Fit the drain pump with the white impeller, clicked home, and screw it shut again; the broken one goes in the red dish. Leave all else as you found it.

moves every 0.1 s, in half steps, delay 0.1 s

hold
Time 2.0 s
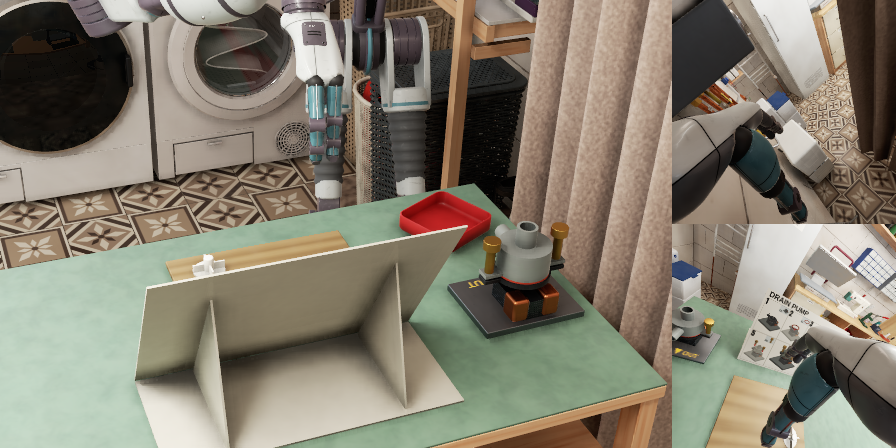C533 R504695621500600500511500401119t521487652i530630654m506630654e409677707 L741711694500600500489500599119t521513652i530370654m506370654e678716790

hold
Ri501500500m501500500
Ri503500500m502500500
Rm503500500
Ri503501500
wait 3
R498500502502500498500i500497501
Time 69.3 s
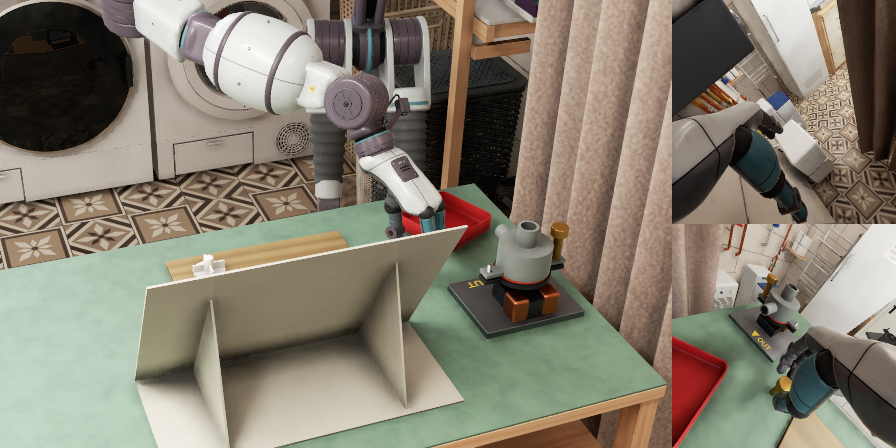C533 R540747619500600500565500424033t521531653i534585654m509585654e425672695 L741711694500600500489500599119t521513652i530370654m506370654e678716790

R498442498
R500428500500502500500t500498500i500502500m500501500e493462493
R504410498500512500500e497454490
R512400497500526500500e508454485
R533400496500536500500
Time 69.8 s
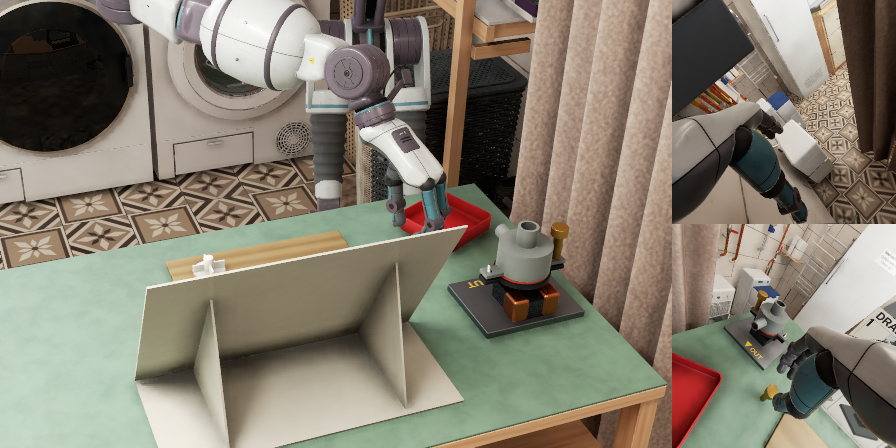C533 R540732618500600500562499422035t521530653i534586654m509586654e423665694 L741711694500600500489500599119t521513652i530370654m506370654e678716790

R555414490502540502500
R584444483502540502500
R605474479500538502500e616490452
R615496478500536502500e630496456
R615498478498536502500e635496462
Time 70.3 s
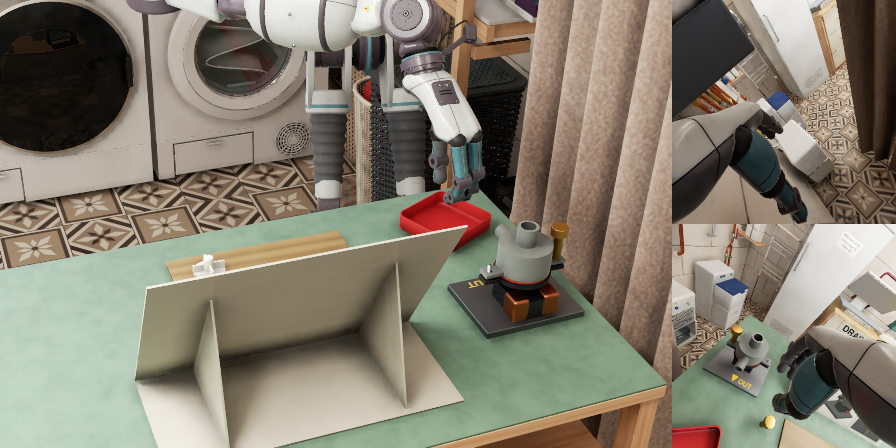C533 R556714615501600501534500406036t521530653i534586654m509586654e439659685 L741711694500600500489500599119t521513652i530370654m506370654e678716790

R613500480498536502500e638500469
R611500482498536502500e641500477
R607500481498534500500e638498485
R599498481498530500500
R574500484498524502500
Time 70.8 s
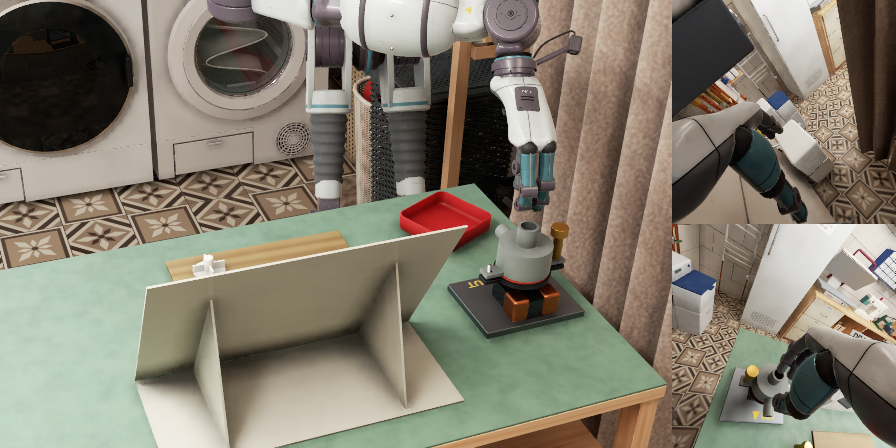C533 R581713611500600501506501400037t521530653i534586654m509586654e474658678 L741711694500600500489500599119t521513652i530370654m506370654e678716790

R549500489498516502500
R525500495
hold
hold
hold
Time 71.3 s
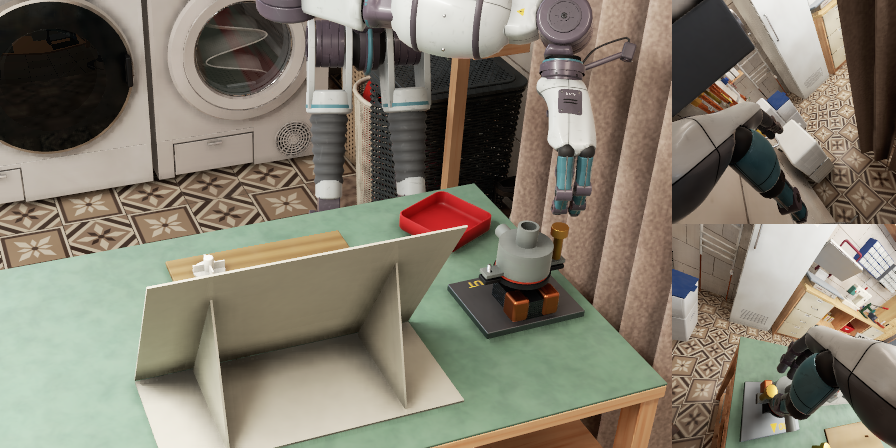C533 R595713607500600500491500400037t521530653i534586654m509586654e490658678 L741711694500600500489500599119t521513652i530370654m506370654e678716790

hold
hold
R500502498
R500502498
hold
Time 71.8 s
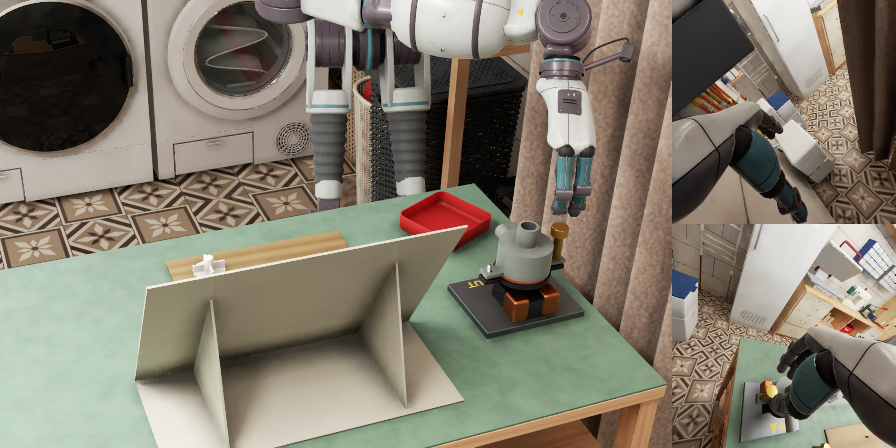C533 R595713607500600500491500400037t521530653i534586654m509586654e490658678 L741711694500600500489500599119t521513652i530370654m506370654e678716790

hold
hold
R502516500
R502532502t501502500i500499500m500499500
R502548502t501503500i499500500e502520504
R500550500t501508499i499497500m500497499e502520504
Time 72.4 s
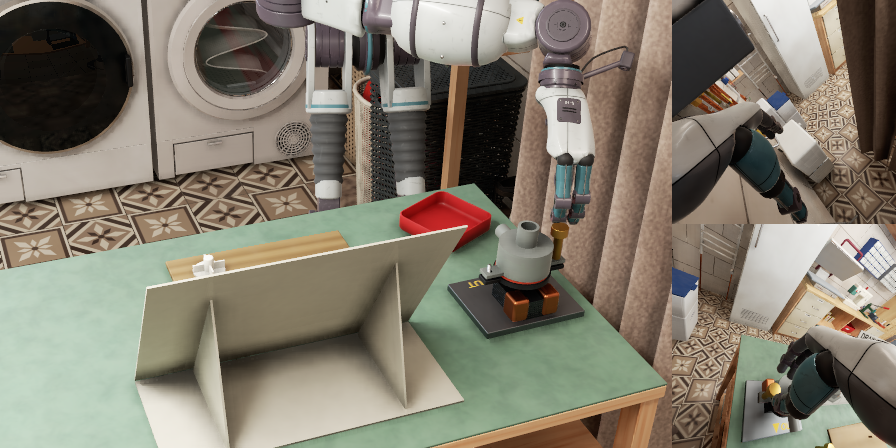C533 R595717608500600500491500400035t521530653i534586654m509586654e490660678 L741711694500600500489500599119t521513652i530370654m506370654e678716790

R498544500t500501500i500501500m500499500e500520504
R498536500t500498500i500499500e500520502
R498518500e498510502
hold
R500500500
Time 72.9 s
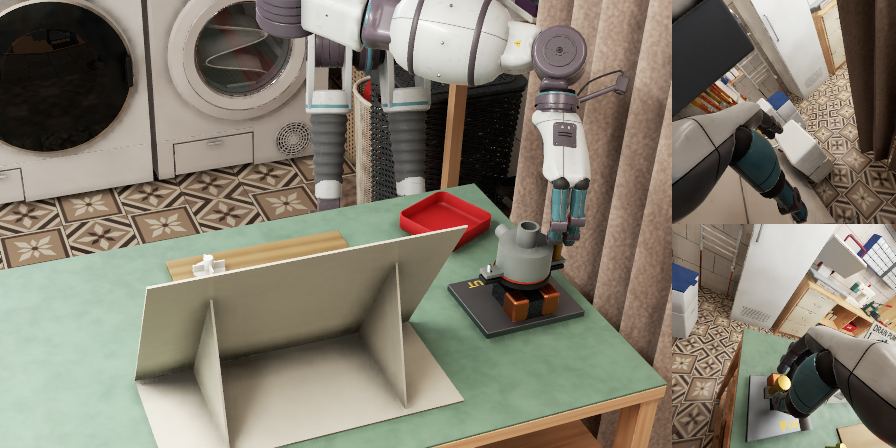C533 R595726607500600500491500400033t521531653i533585654m509584654e490664679 L741711694500600500489500599119t521513652i530370654m506370654e678716790

Rt500501500m500498500
Rt500505500i500496500m500495500
Rt500508500i500493500
Rt500506500i500491500m500495500
Ri500496500m500495500
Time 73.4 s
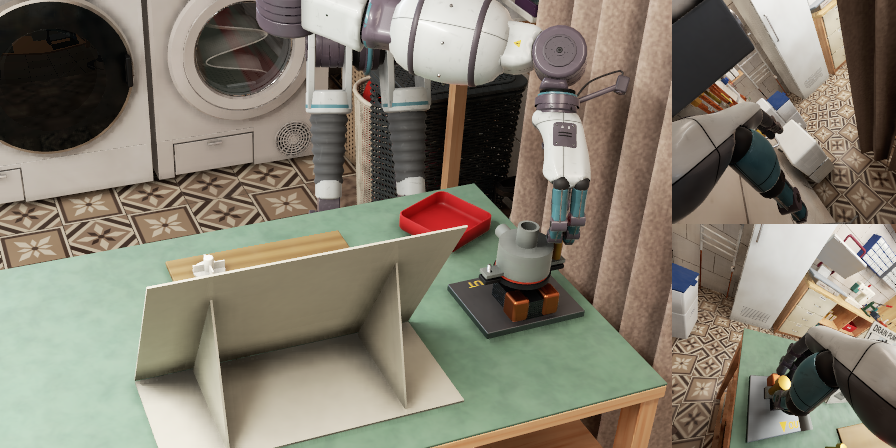C533 R595726607500600500491500400023t522537653i533580654m509580654e490664679 L741711694500600500489500599119t521513652i530370654m506370654e678716790

Rt500499500i500501500m500499500
Rt501509497i499497498m500497498
Rt501516495i499493498m499494497
Rt501516495i499492498
Ri499492498m500493498
Rt502515496i499492498
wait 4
R500498500
R498498500
hold
hold
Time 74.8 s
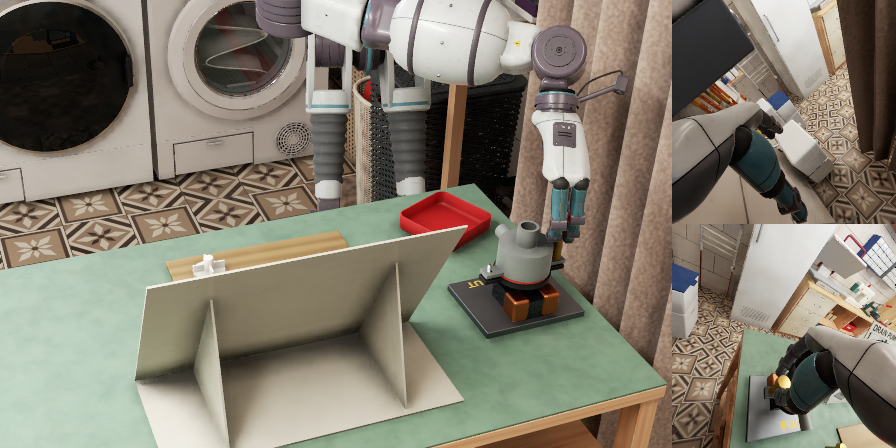C533 R595726607500600500491500400018t522539652i534578654m509577654e490664679 L741711694500600500489500599119t521513652i530370654m506370654e678716790

R500498498500472500500
R500498498500442500500
R498498498500420498500t501517495i498492497m499493497e430496496
R498500500500410498500t501521493i498490497m499492496e432484497
R498500500500412498500t501523492i498489496m499491496e446482498
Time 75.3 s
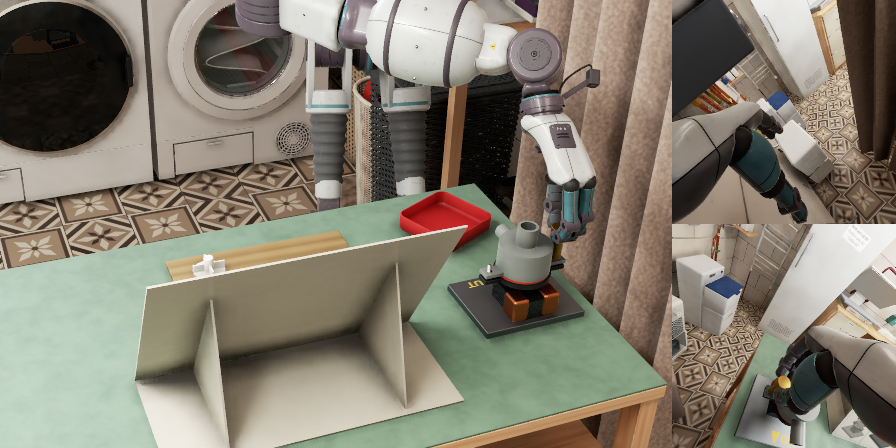C533 R595726607499600500524500403017t522539653i534577654m509576654e482664679 L741711694500600500489500599119t521513652i530370654m506370654e678716790

R498498498500420498500
R500498498502428498500
R500498498502430498500
R500498498502432498500
R500498498502432498500
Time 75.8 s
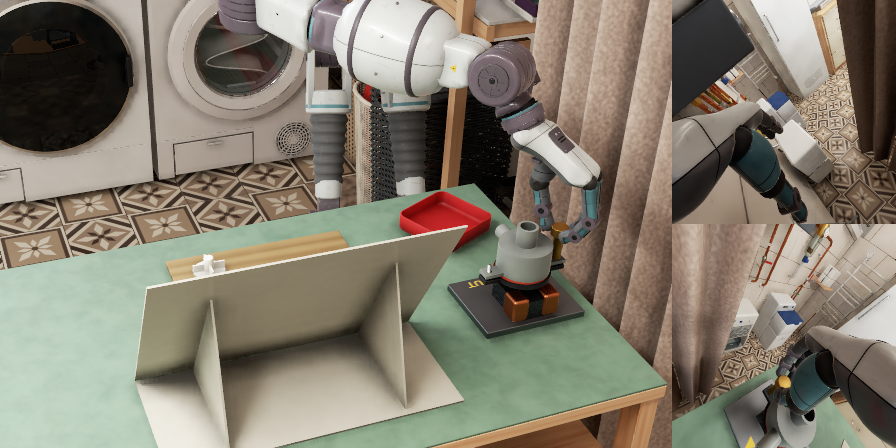C533 R594726607499600499584501446016t522540652i533577654m508576654e475663679 L741711694500600500489500599119t521513652i530370654m506370654e678716790

R500498498502432498500
R500498498500430498500
R500498498500430498500e574504502
R500498498502428500500
R502498498502436502500t500516495i499491497m500493497
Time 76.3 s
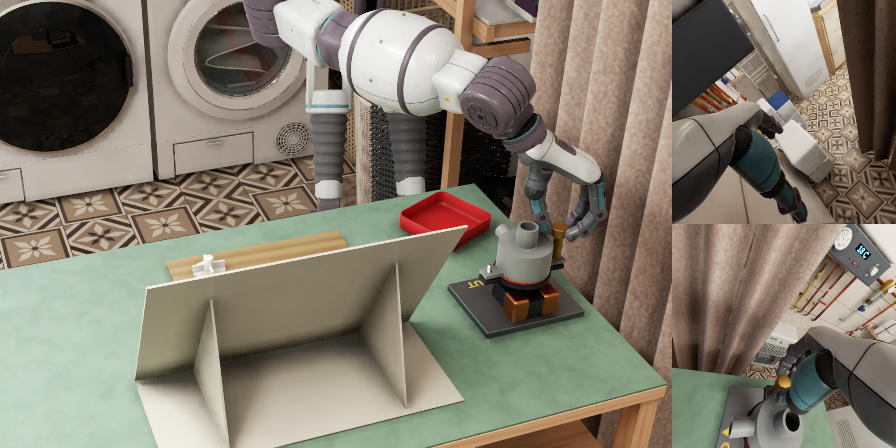C533 R594726607500600499600500498016t522540652i534578654m508576654e486668680 L741711694500600500489500599119t521513652i530370654m506370654e678716790

R502496500500484502500t500505499i499496499m500497499
R502492502500536502500t500499500i499500500m500501500
R498492502500566500500i500501500e407500490
R498492502500572498500t500500499i500501500m500501500e413490490
R502496502500572498500i500501500m500501500e426480494
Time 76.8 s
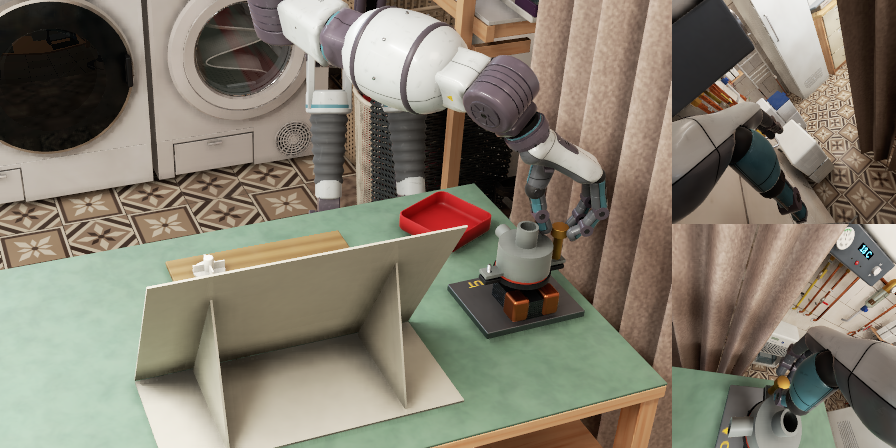C533 R594725607499600500600501493020t522538653i534580654m508578654e487667680 L740711694500600500489500599119t521513652i530370654m506370654e678716790

R504500504500570498500t500498500i500501500m500501500
R504500502498570498500e462504502
R502500502498570498500e479540508
R502504502500574500500i500499500e497546510
R502500500500578500500
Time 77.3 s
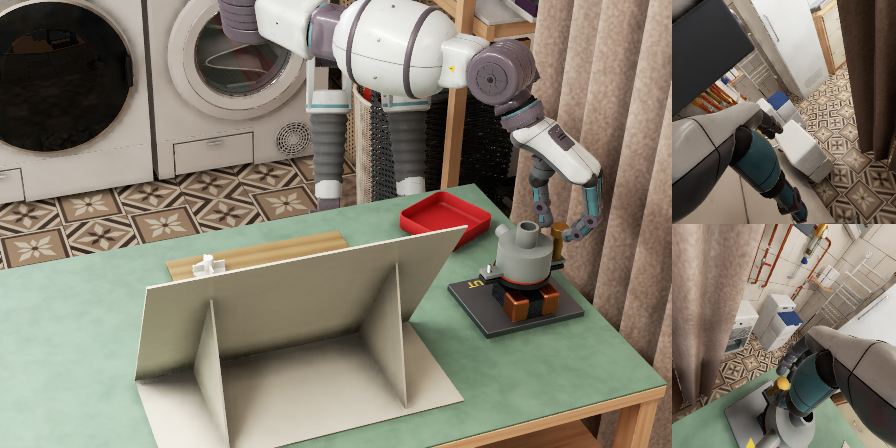C533 R594725607500600501577500436023t522537652i534581655m508579654e475667680 L741711694500600500489500599119t521513652i530370654m506370654e678716790

R504496500498582500500m500501500
R504500504498590502500
R504504504498592502500t499498501i500497500m501497500e564502501
R506506501498584502500i500495500m501496500
R504506500498550504500m501496500
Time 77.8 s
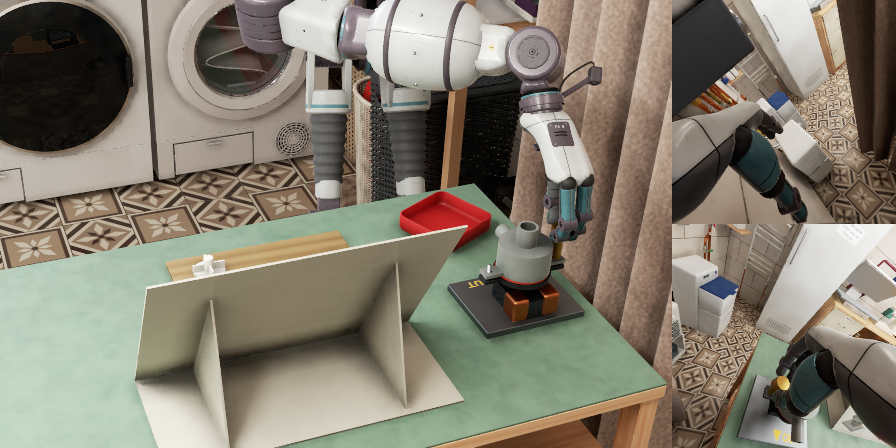C533 R595725607501600501512501401023t522535653i534579655m509578654e483671680 L741711694500600500489500599119t521513652i530370654m506370654e678716790

R502506502498494504500t501507498i499498499m500498499
R500502502500444502500t502517496i499494498m499494497e454494495
R496500502500414500500t503525492i498490496m499490495
R496498500500406500500t502522493e438480495
R498498498500412500500t500522493i498488496m500489496
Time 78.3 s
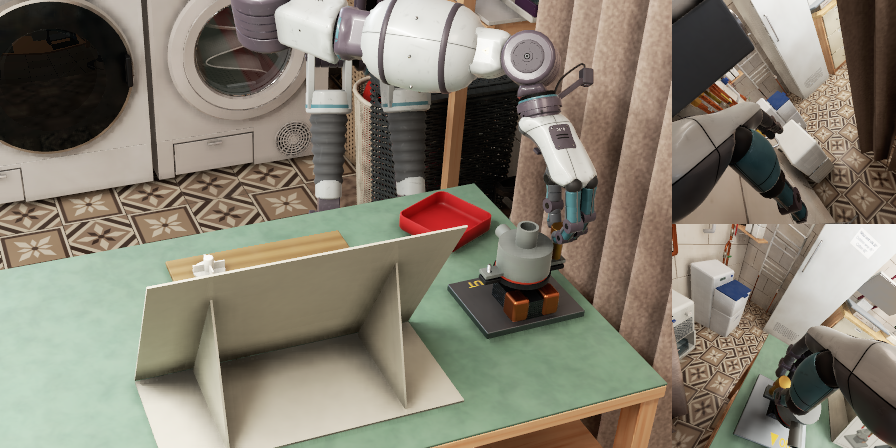C533 R595726607499600500539500408017t523540652i534577654m509577654e481671680 L740711694500600500489500599119t521513652i530370654m506370654e678716790

R498498498500422498500
R498498498502426498500
R500498498502428498500e508504501
R500498498502428498500
R500498498500428498500
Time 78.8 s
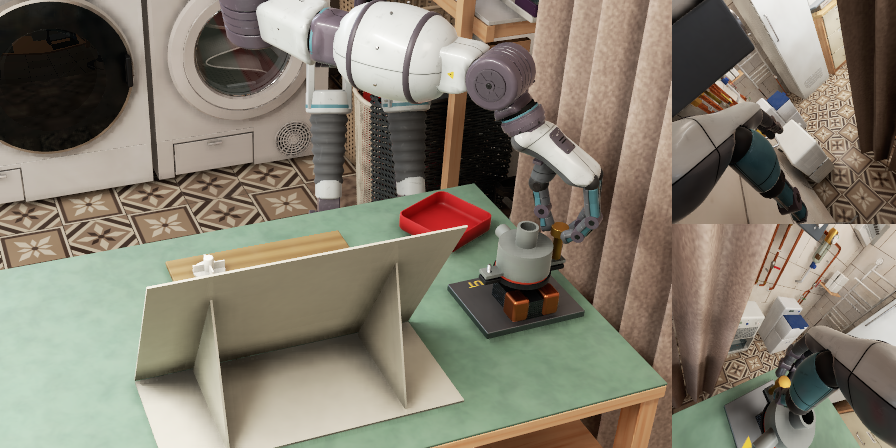C533 R595726607499600500588501453017t523539653i534576654m509576654e476669680 L741711694500600500489500599119t521513652i530370654m506370654e678716790

R500498498500426498500
R500498498502426500500
R500498498502426500500
R500498498502432500500t499517494i498490497m499491496
R500496500500478500500t499507498i499496499m500496499e534484500
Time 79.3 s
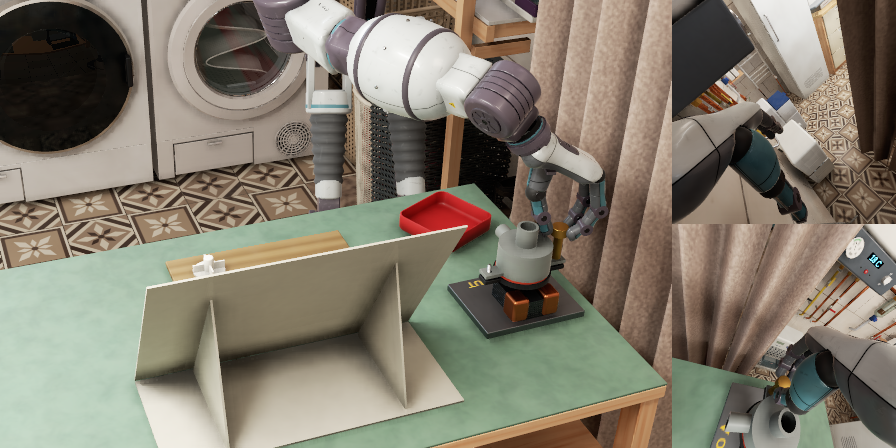C533 R594726607500600500599500515017t523540652i534576654m509576654e491671681 L741711694500600500489500599119t521513652i530370654m506370654e678716790

R500492500500532502500t500499500i500501500m500501500
R498492502500564502500
R498492502500572498500i500501500m500501500
R500496502500574498500t501500500e420492495
R502498502500574498500t500498500i500501500m500501500
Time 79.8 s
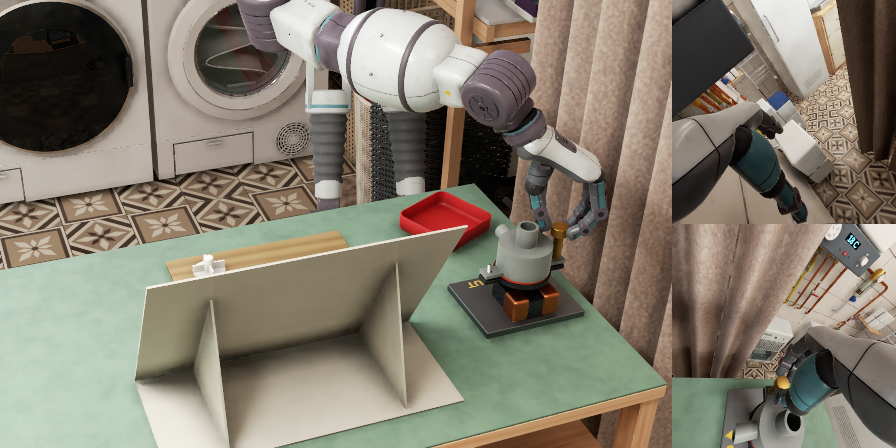C533 R594725607499600500598501481021t523538653i534579655m509579655e484670680 L740711694500600500489500599119t521513652i530370654m506370654e678716790

R502500502498572498500i500501499m500502499e459514504
R500500502498572498500t500498500i500501499e479532508
R500502502500574500500
R502498500498576500500i500501500m500501500
R506500503498580500500
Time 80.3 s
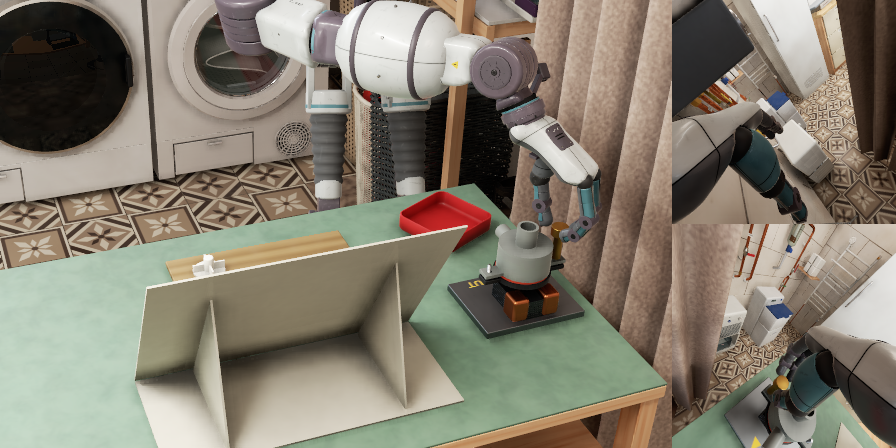C533 R594725607500600501567501426025t523535653i534581654m509581654e475672681 L740711694500600500489500599119t521513652i530370654m506370654e678716790

R506502505498588502500
R506504503498592502500t498501501i499499501m500498501e564502501
R506506501498584502500t498503501i499497501m500496501
R504506500498552502500t499504500m500496500
R502504500500494504500t500505500i500495500m500495500
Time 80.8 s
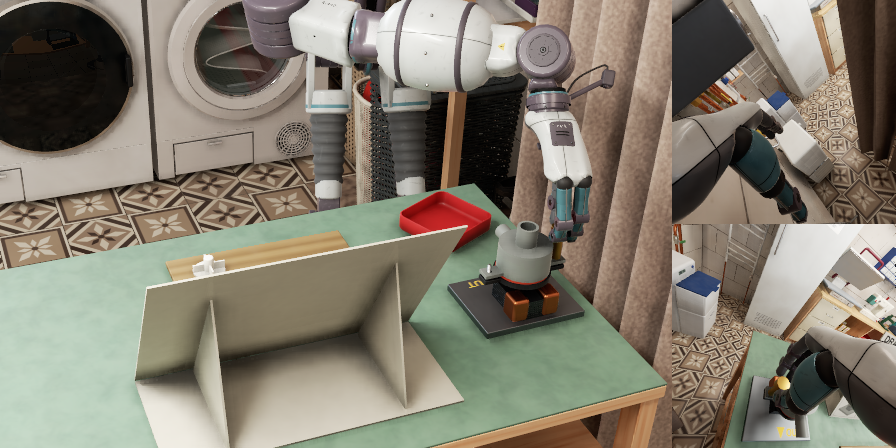C533 R595725607501600500505500400024t522536653i533580655m509580655e486674681 L741711694500600500489500599119t521513652i530370654m506370654e678716790

R498502500500444504500t501506498i500498499m500497498e456494497
R494502499500416500500t501514496i499494498m499493497
R496500500500408498500t502523492i499491496m499490495e436484495
R496500498500412498500t501524491i499489496m499489495e452478495
R498500498500420498500t500524492i498488496m500488495
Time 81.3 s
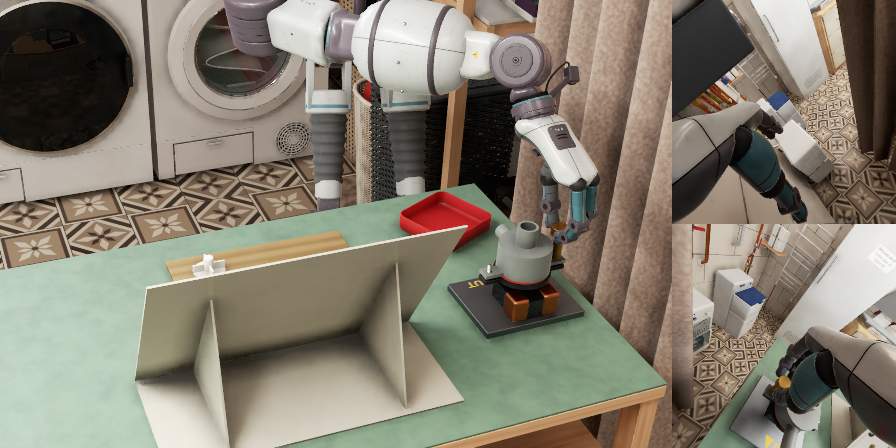C533 R595726607499600500553500415017t523540653i534577654m509577654e479673681 L740711694500600500489500599119t521513652i530370654m506370654e678716790

R498498498500424498500
R498500498502426498500e506500499
R498500498502428498500
R500500498502428498500e540500500
R500500498502428498500
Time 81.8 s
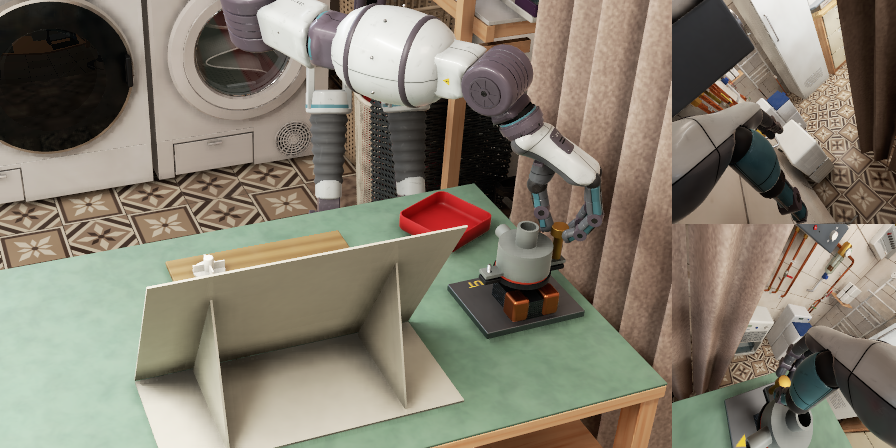C533 R594726607500600499594500465016t523540653i533577654m509577654e477671680 L741711694500600500489500599119t521513652i530370654m506370654e678716790

R500500498502426500500
R500500498500426500500
R500500498500430500500
R502500498502454502500
R502500500502480502500t499523492
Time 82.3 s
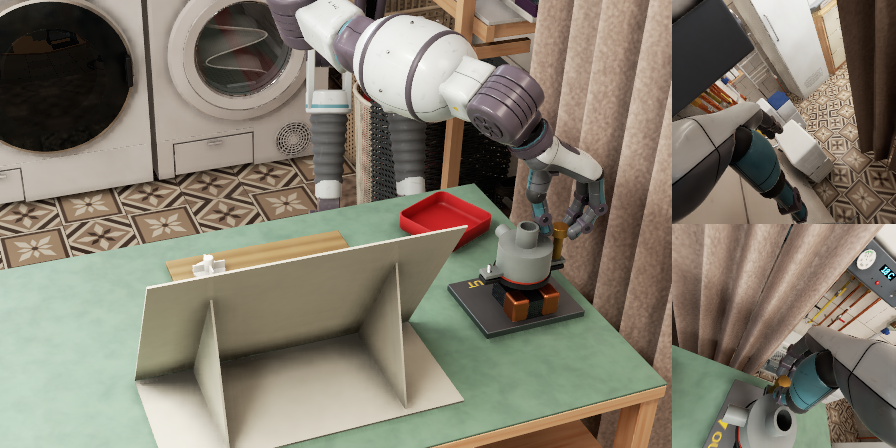C533 R594726607501600499597499526016t523540653i533577654m509577654e496670681 L741711694500600500489500599119t521513652i530370654m506370654e678716790

R500500500
hold
R500500500500502500500t498516495i499492498m499492497
R500496498500526502500t499506498i500497499m500497499
R500492498500552500500t501500500i500501500m501500500e411514490
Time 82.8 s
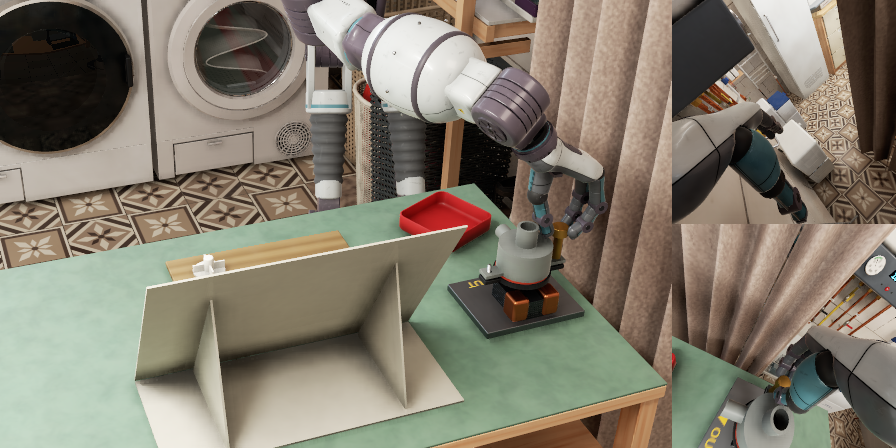C533 R594726607500600500596500528017t523540653i534577654m509577654e502668682 L741711694500600500489500599119t521513652i530370654m506370654e678716790

R498492500500568500500t501500500m500501500
R498492502498574498500i499501500m500501500
R500496504498574498500t500500499i499500500
R502498504498572498500t500498500i500502500m500503500
R502500502500572498500t500497500e461514504
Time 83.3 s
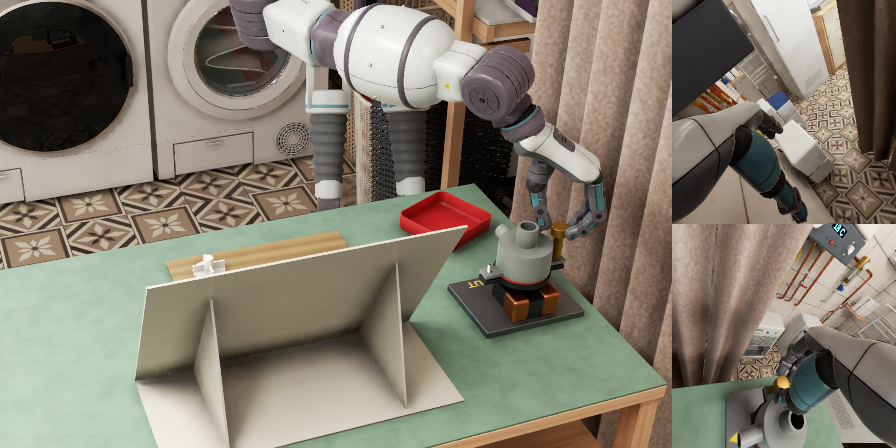C533 R594725607499600500597501474021t523538653i534580655m509579654e481670680 L740711694500600500489500599119t521513652i530370654m506370654e678716790

R502500500500572498500t500498500i500501499m500502499e477526508
R500504502498574498500t499498500
R502496500496576500500m500501500
R504498502498580500500i500500501m500500501
R504500502500588500500
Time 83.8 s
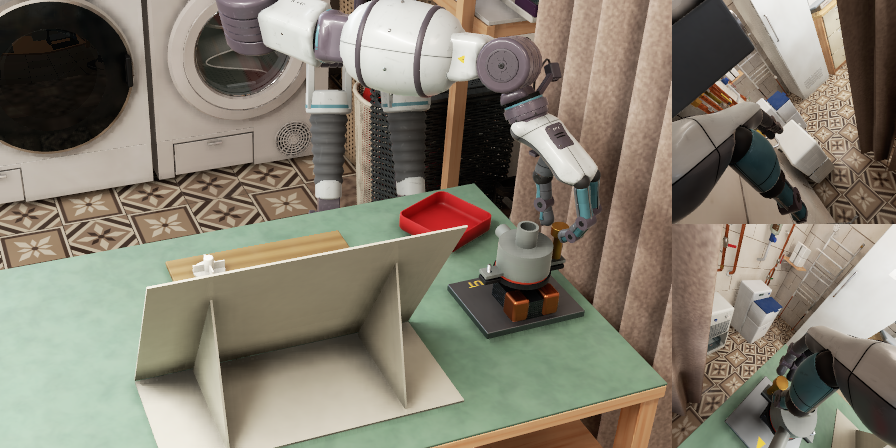C533 R594725607500600500556500417026t522535653i534581654m509582654e476672681 L740711694500600500489500599119t521513652i530370654m506370654e678716790

R504504502498592502500t499502500m500498500e562500501
R504506500498586504500t499504500i500496500m500495500
R504506500498552504500i500494500m500495500
R502504502500494502500t500499500i500494500m500495500
R498502500500444502500t501504499i500498499m499498499
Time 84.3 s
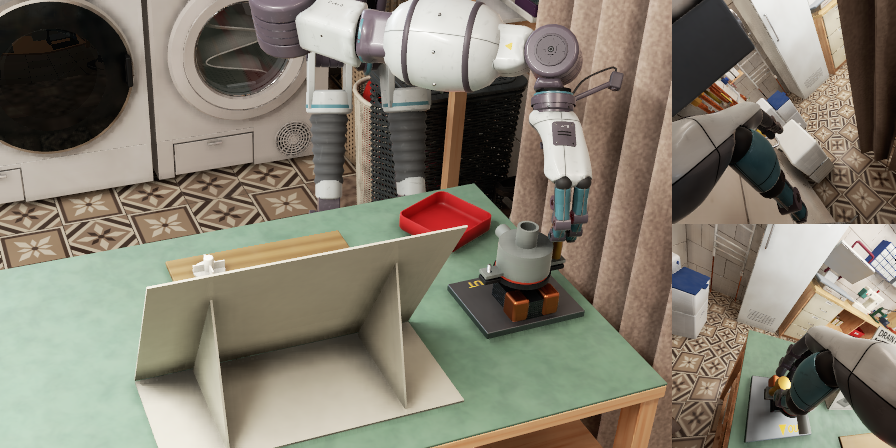C533 R595726607501600500498500400021t521537653i534578655m509578655e489674681 L741711694500600500489500599119t521513652i530370654m506370654e678716790

R496502500500416500500t501513496i499496498m499494497e434494497
R496500502500408500500t502523493i498492496m499491495e438482495
R498498500500412498500t502524492i498490496m500490495e450478495
R498498498500418498500t501522493i498488496
R498498498500424498500
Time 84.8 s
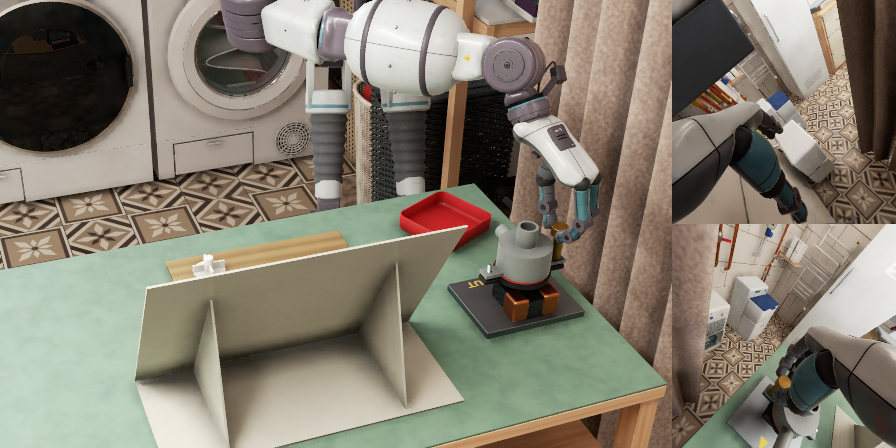C533 R595726607499600500564500423017t523540652i533577654m509577653e477671680 L741711694500600500489500599119t521513652i530370654m506370654e678716790

R500498498502426498500e506500501
R500498498502428498500m499490496e522496498
R500498498502428498500
R500500498502428498500
R500500498502426498500
